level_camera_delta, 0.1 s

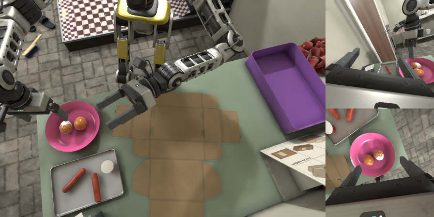R -360 553 169, 0 99 -10, -100 0 -3, 110. L -128 427 144, -81 -2 -58, -47 62 63, 110. Base. Camera 1498, 4 94 35, 100 -4 0

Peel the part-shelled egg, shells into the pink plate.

L490541499551501514500 B500500500
